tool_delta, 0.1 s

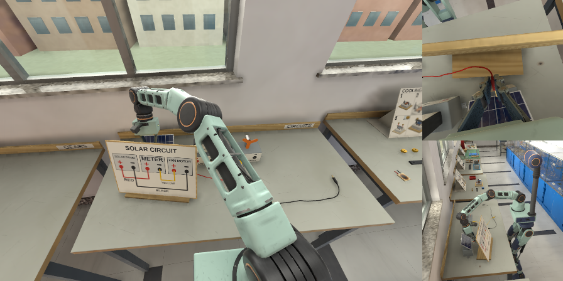R -271 596 488, 3 93 -36, -99 -1 -10, 11. Base. Camera 728, 0 71 71, 100 0 0

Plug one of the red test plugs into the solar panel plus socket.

R502519534497501502489 B500500500
